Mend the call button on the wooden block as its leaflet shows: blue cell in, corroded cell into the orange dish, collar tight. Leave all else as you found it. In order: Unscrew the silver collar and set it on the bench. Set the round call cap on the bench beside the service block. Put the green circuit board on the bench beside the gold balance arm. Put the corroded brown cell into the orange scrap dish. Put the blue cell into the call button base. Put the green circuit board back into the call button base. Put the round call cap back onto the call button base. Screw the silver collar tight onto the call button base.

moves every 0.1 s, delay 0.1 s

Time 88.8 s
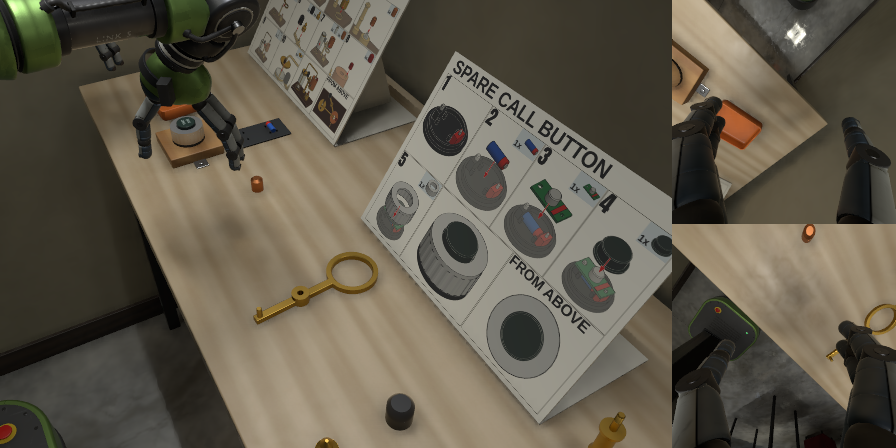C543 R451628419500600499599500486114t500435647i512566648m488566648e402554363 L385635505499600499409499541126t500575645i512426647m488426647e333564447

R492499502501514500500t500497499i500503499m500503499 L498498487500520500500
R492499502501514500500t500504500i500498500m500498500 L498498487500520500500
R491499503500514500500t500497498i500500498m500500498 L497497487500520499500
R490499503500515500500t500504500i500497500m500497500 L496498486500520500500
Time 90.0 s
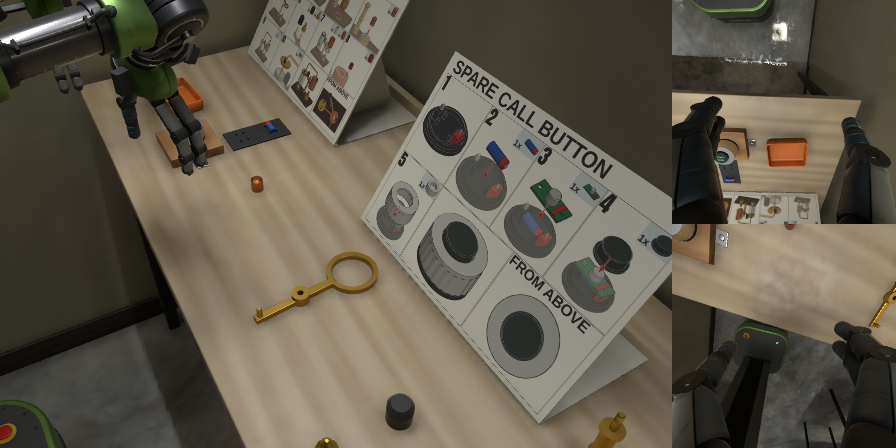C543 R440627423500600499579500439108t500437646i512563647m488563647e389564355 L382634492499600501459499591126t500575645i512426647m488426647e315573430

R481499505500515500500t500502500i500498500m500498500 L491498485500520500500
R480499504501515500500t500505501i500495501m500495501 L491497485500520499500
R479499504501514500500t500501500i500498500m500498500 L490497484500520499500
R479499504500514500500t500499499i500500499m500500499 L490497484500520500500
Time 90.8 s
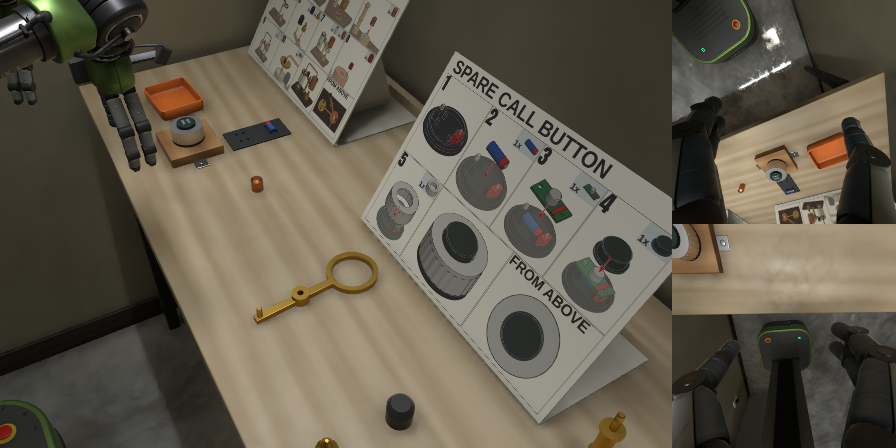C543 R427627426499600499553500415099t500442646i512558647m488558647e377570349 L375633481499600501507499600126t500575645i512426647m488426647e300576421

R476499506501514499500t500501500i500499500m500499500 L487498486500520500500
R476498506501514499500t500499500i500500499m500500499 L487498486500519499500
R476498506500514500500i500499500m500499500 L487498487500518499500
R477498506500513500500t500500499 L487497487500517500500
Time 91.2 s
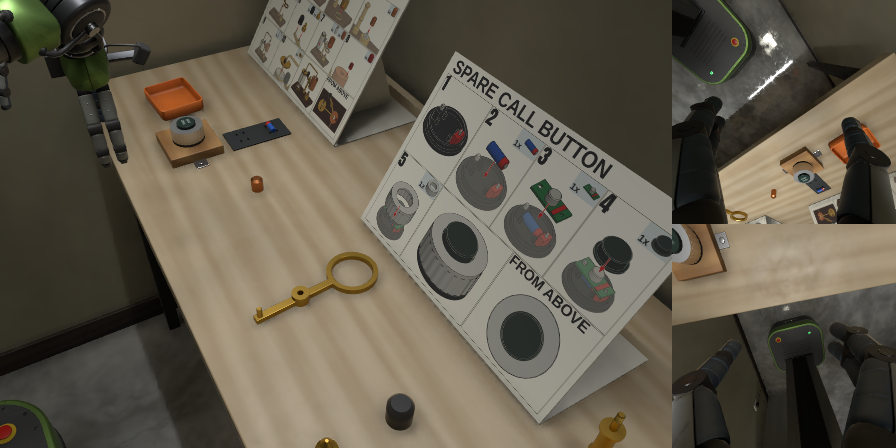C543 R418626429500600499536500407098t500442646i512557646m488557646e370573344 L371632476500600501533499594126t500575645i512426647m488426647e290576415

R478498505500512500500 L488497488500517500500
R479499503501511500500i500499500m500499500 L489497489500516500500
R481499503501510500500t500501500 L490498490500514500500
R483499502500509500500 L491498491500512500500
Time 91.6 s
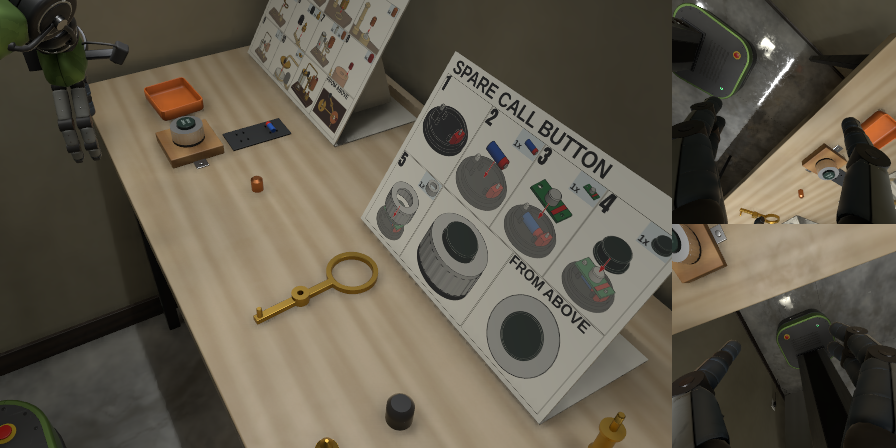C543 R411626431499600500524500403097t500442645i512556646m488556646e367574342 L367631472499600501549499587126t500575645i512426647m488426647e285575412

R486499502500507500500 L492498492500510500500
R488499503500506500500 L493499493500508500500
R491499502500505500500 L495499495500506500500
R494499501 L496499496500505500500
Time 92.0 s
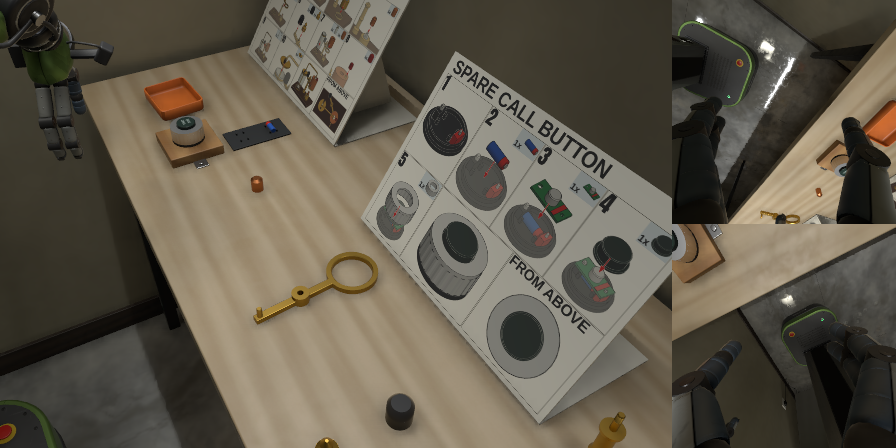C543 R407626432499600499516500401096t500443645i512556646m488556646e364574341 L364631470499600502559499581126t500575645i512426647m488426647e281575409

L497499497
R498500500
hold
hold
hold
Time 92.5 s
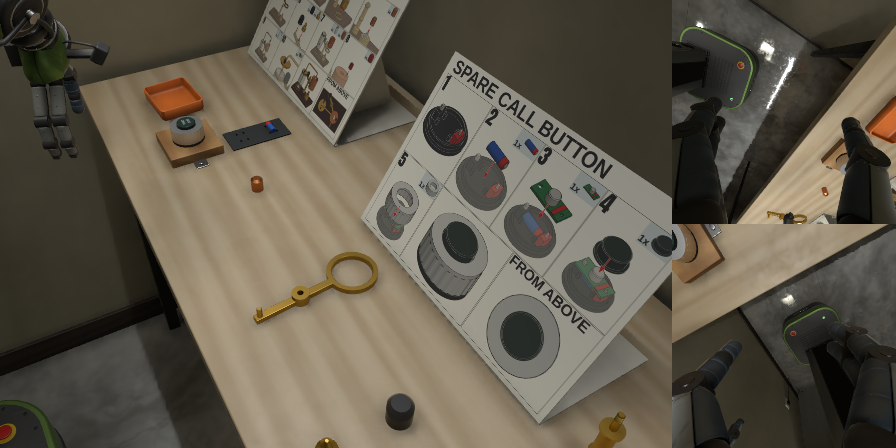C543 R406626432499600499514500401096t500443645i512556646m488556646e364575340 L364631469500600501562499579126t500575645i512426647m488426647e280574408

hold
hold
R499499498 L499499498
hold
R499499498
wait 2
R499499499 B501500500
B507503500
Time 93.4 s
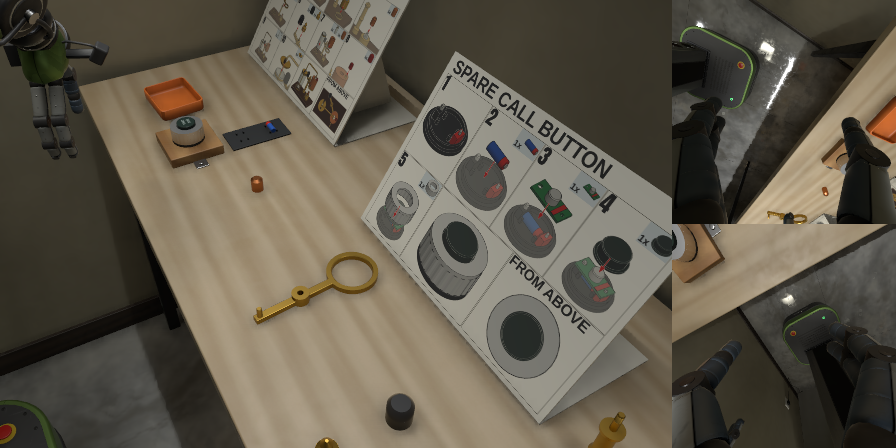C543 R406626432499600500514500401096t500443645i512556646m488556646e364575340 L364631469499600501562499579126t500575645i512426647m488426647e280574408

B517509500
B528514500
L502502504499500500500 B538518500
B546522500
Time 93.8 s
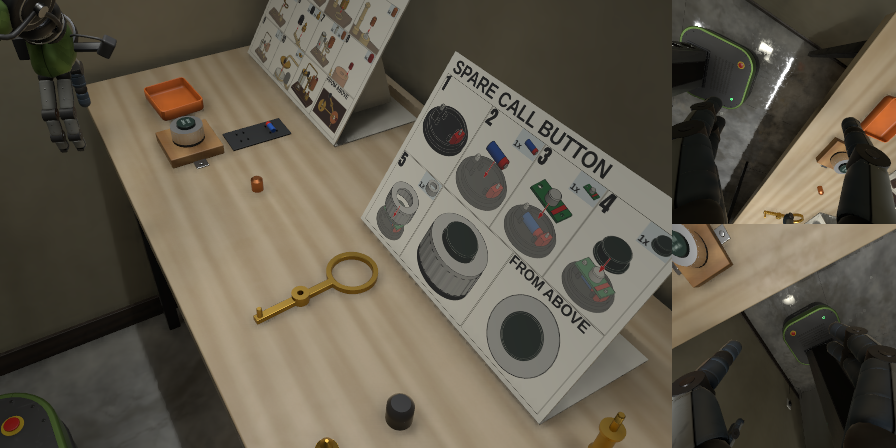C543 R409625437500600500514500401096t500443645i512556646m488556646e368575347 L367630474500600502562498579126t500575645i512426647m488426647e284574415

B551525500
B553526500
B552525499
B549524499
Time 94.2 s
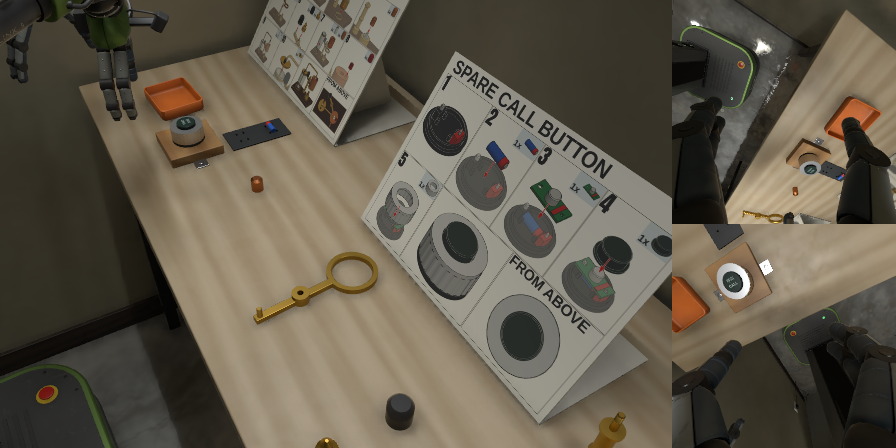C543 R424626462499600499514499401096t500443645i512556646m488556646e384575372 L382631499500600501562500579126t500575645i512426647m488426647e300574440

B543521500
B535517500
B525512500
B514507500
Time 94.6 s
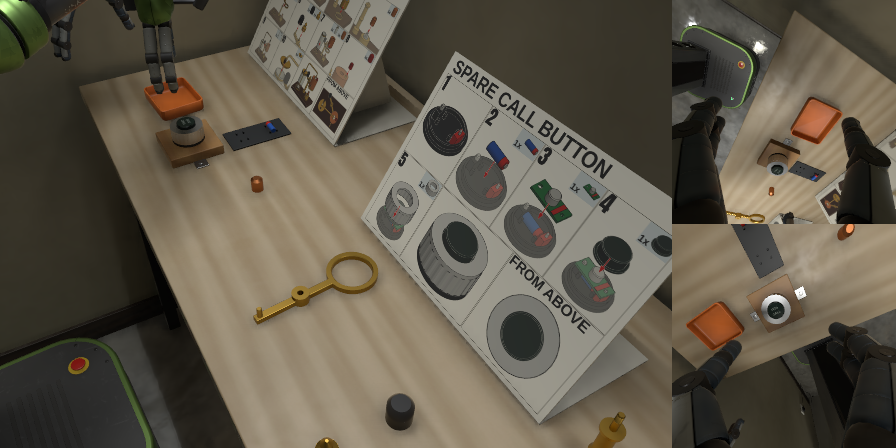C543 R434626477499600499514499401096t500443645i512556646m488556646e391575385 L392631514500600501562500579126t500575645i512426647m488426647e308574453

hold
hold
hold
hold
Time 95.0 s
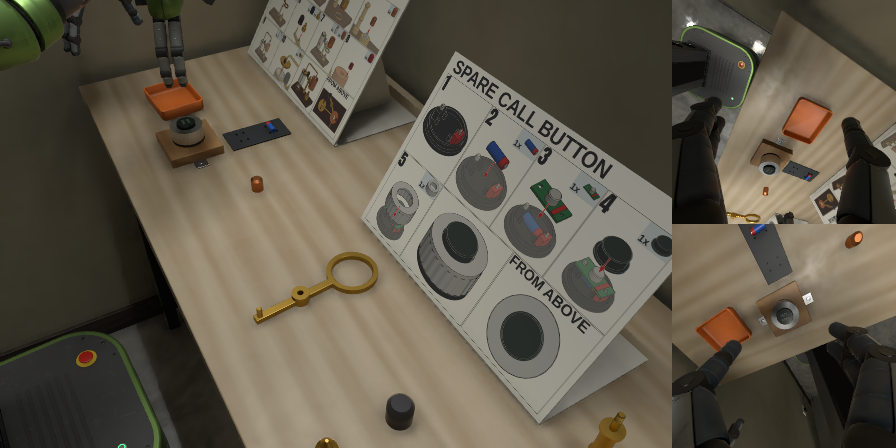C543 R435626480499600499514500401096t500443645i512556646m488556646e393575388 L394631517500600501562499579126t500575645i512426647m488426647e309574456

hold
hold
hold
hold
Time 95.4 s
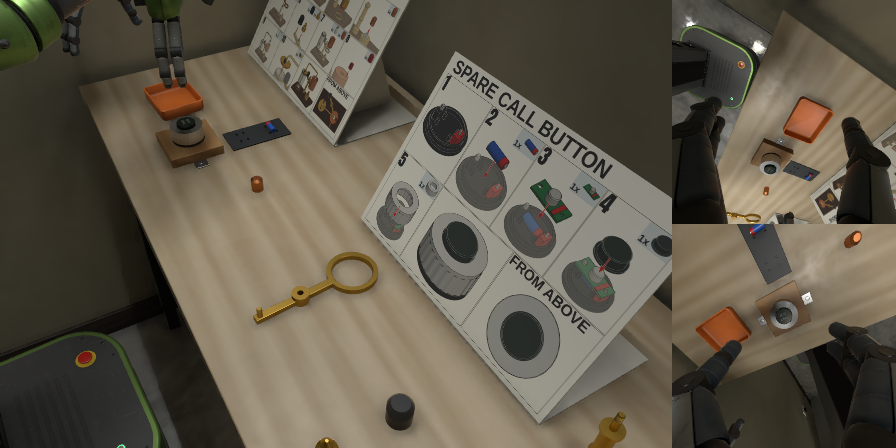C543 R436626480499600499514500401096t500443645i512556646m488556646e394575388 L394631517500600501562499579126t500575645i512426647m488426647e310574456

hold
hold
hold
hold
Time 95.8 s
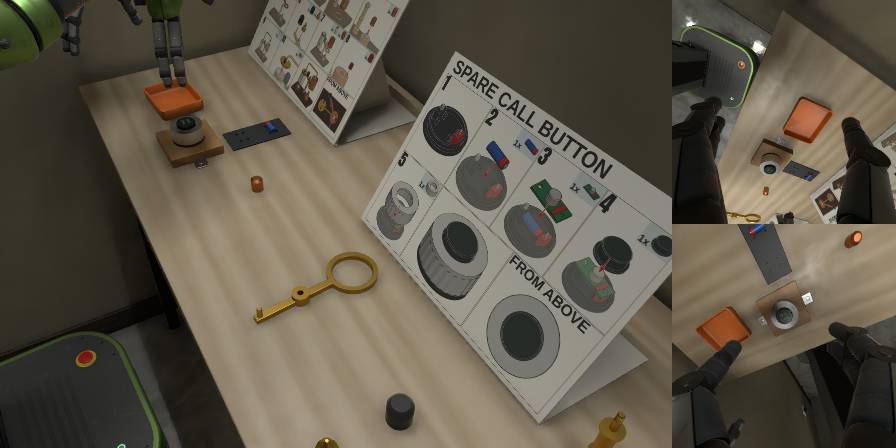C543 R435626480499600500514500401096t500443645i512556646m488556646e393575388 L394631517500600501562499579126t500575645i512426647m488426647e310574456

R500500500
R499504499e500505500 L500504499e500505500
R499512499e500513500 L499512499e500513500
R499520498e500521500 L499520499e500521500
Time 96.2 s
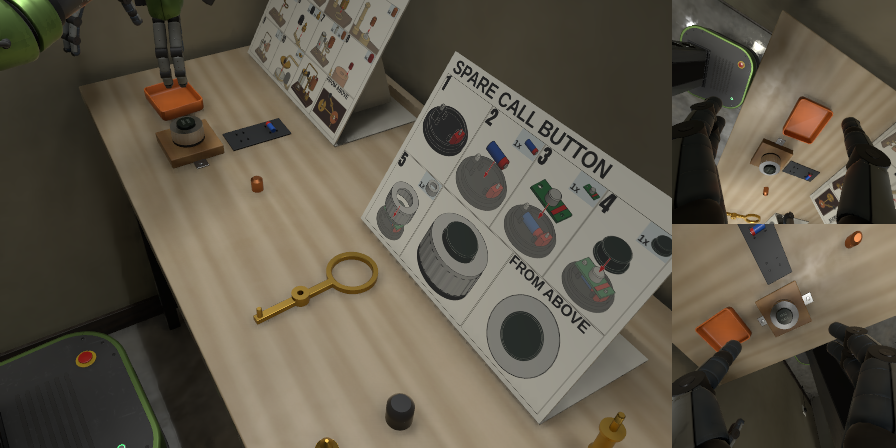C543 R436626480499600499514500401096t500443645i512556646m488556646e394575388 L394631517500600501562499579126t500575645i512426647m488426647e310575456

R499525499e500525501 L499525499e500525500
R500523499e500525501 L499523499e500525500
R500517500e500519501 L499517499e500519500
hold
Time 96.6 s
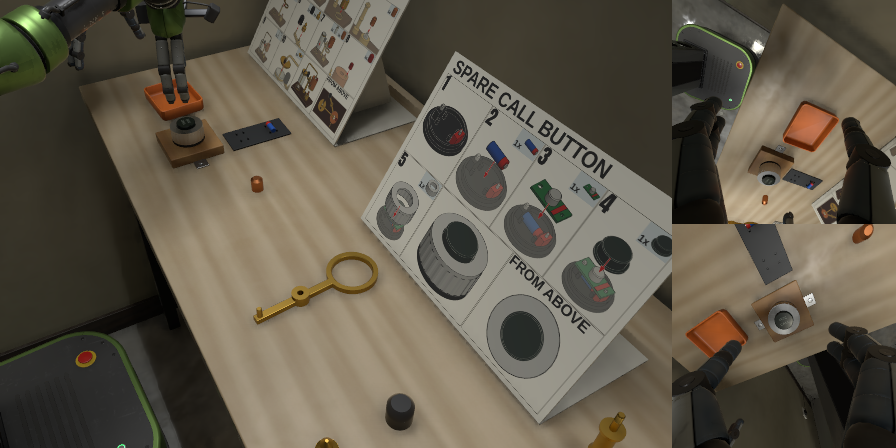C543 R435634480499600499514500401096t500443645i512556646m488556646e393583388 L394639517500600501562499579126t500575645i512426647m488426647e310582456

R499502499
hold
hold
hold
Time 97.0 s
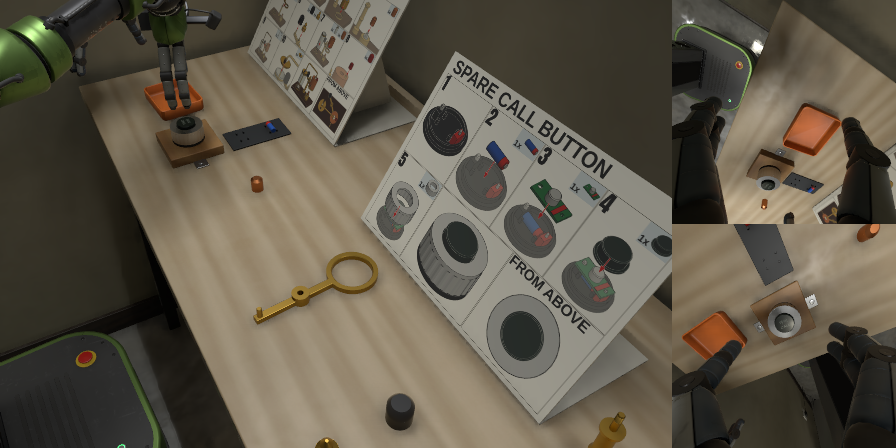C543 R435636480499600500514500401096t500443645i512556646m488556646e393585388 L394641517500600501562499579126t500575645i512426647m488426647e310585456

hold
R500503499t500501500i500499500m500499500
R499506499
R499510499500501500500t500505501i500496501m500496501
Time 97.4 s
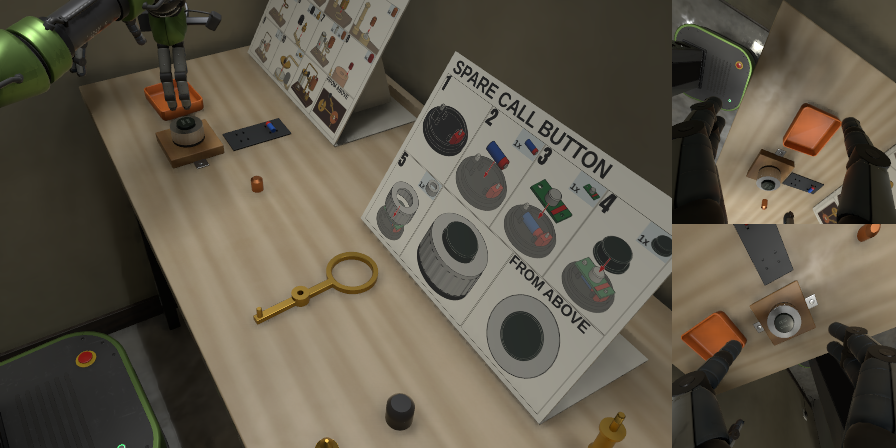C543 R435637480499600499514500401095t500443645i512556646m488556646e393585388 L394641517500600501562499579126t500575645i512426647m488426647e310585456

R498513499500502500500t500504500i500496500m500496500
R498515500t500506501i500495501m500495501
R498516499500502500500t500502500i500498500m500498500
R498516500t500504500i500497500m500497500
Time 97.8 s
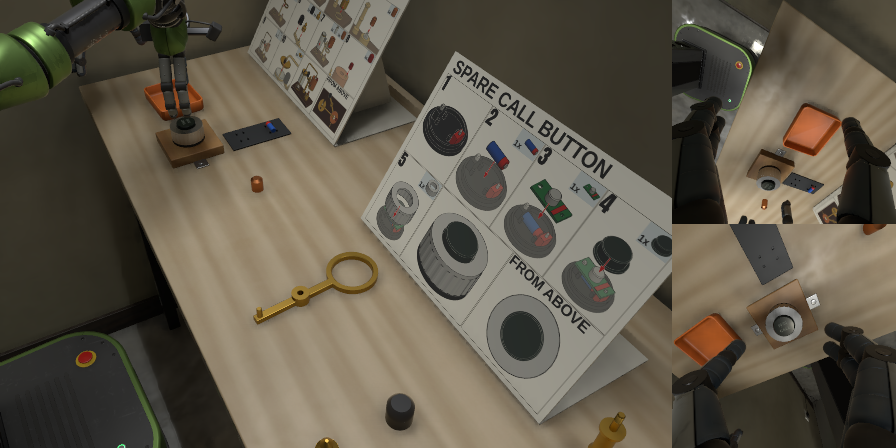C543 R435641480499600499512499401085t500449646i512551647m488551647e393585388 L393641517500600501562499579126t500575645i512426647m488426647e310585456

R498516499500502500500t500508500i500494500m500494500
R498516499t500502500i500499500m500499500
R498516499t500505500i500495500m500495500
R498514499501501500500t500497500i500501500m500501500
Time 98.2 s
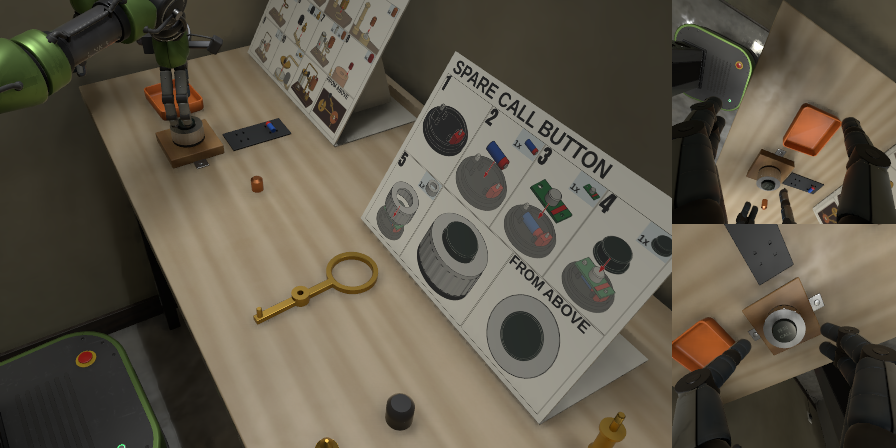C543 R435647480499600499510499401077t500454646i512548647m488548647e393585388 L394641517500600501562499579126t500575645i512426647m488426647e310585456

R498511499i500501500m500501500
R498506499500501500500
hold
R500500500
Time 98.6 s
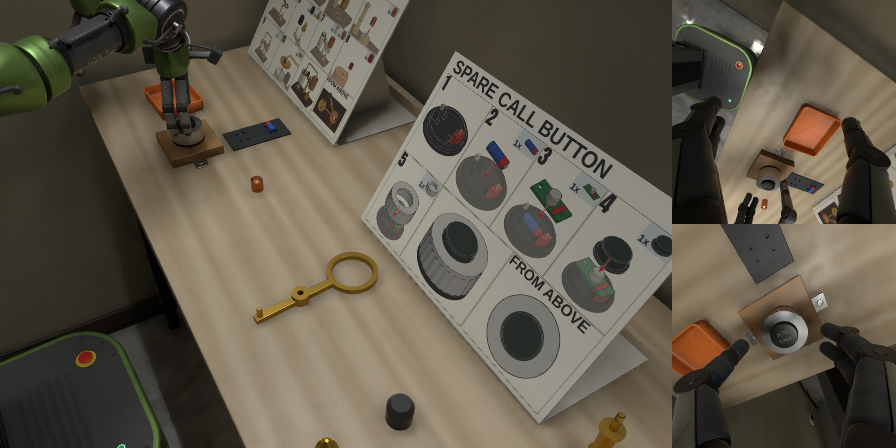C543 R434651480499600499509499400079t500451646i512548647m488548647e393585388 L394641517500600501562499579126t500575645i512426647m488426647e310585456

hold
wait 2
R499501499i500499500m500499500
R499503499i500500499m500500499
R499506499t500504500i500497500m500497500
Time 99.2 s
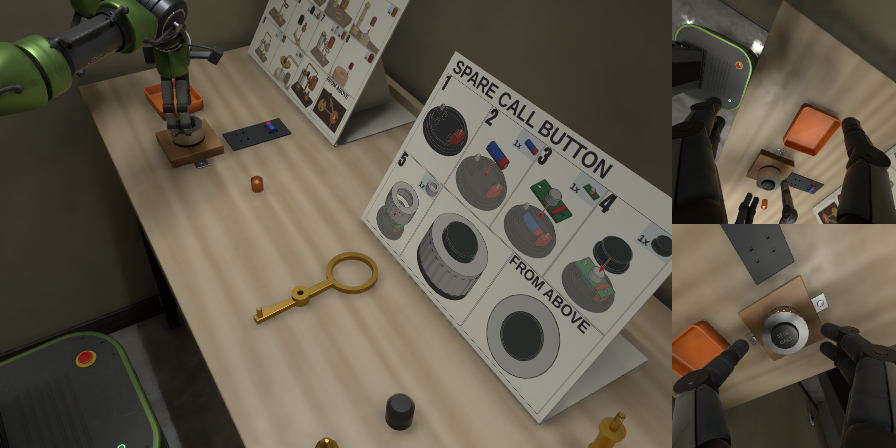C543 R434651480499600499509499400080t500451646i512548647m488548647e393585388 L394641517500600501562499579126t500575645i512426647m488426647e310585456

R500507499t500502500i500499500m500499500
R500508499t500504500i500496500m500496500
R500508499t500500499i500499500m500499500
R500509499
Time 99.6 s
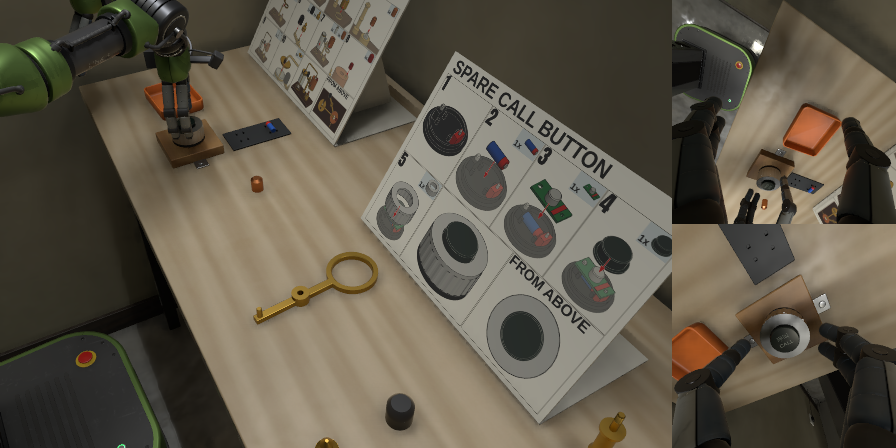C543 R434654480499600499509499400075t500454646i512546647m488546647e393585389 L393641517500600501562499579126t500575645i512426647m488426647e310585456

R500509499t500499500i500499500m500499500
R500509499t500501500
R500509499t500502500
R499507499t500501500
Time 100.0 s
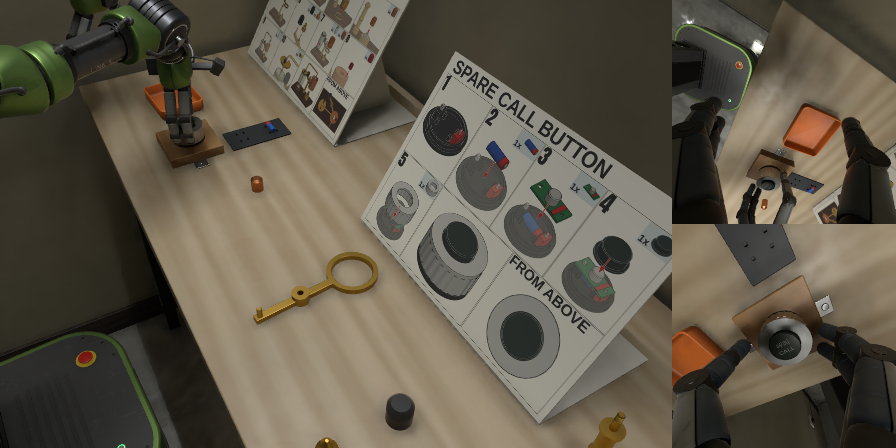C543 R434657480499600499509499400073t500454645i512544647m488544647e394585389 L394641517500600501562499579126t500575645i512426647m488426647e310585456

R499505500
R499503499
hold
hold
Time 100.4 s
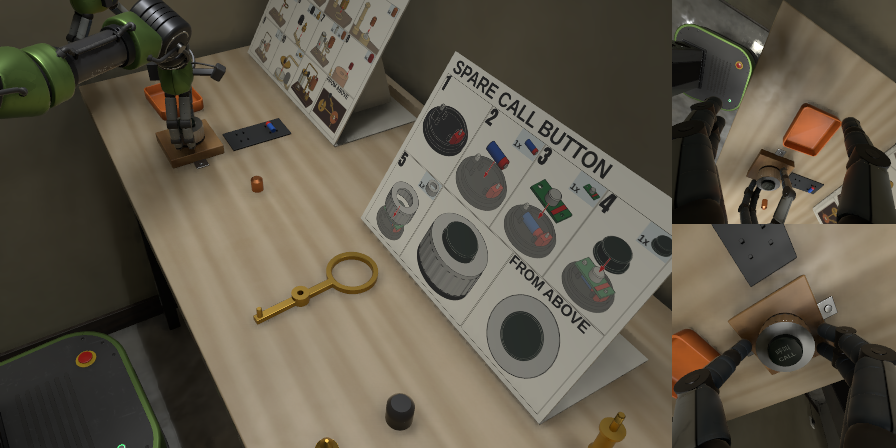C543 R434659480499600499509499400072t500455645i512544647m488544647e394585390 L394641517500600501562499579126t500575645i512426647m488426647e310585456

Rt500505500i500496500m500496500
Rt500511500i500489500m500489500
Rt500506500i500495500m500495500
Ri500498500m500498500
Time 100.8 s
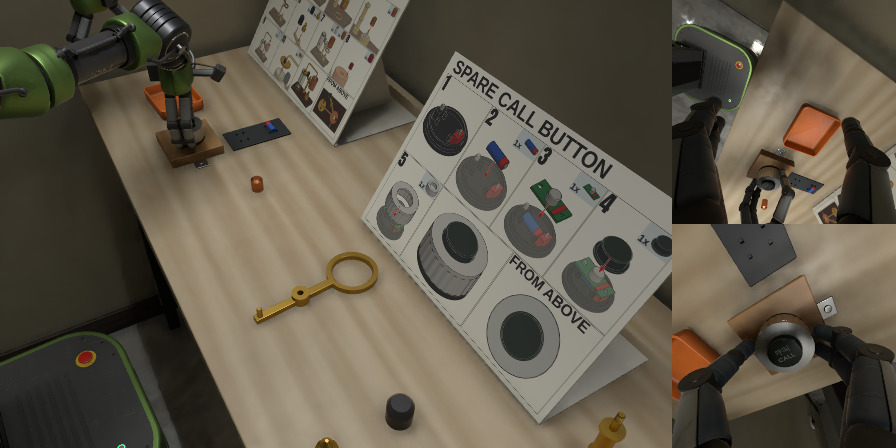C543 R434659480499600499509499400059t500462645i512538647m488538647e394585389 L393641517500600501562499579126t500575645i512426647m488426647e310585456

Rt500503500i500498500m500498500
Rt500512498i500491499m500491499
Rt500503500i500497500m500497500
Rt500504500i500497500m500498500
Rt500510498i500493499m500493499
Rt500514497i500490498m500490498
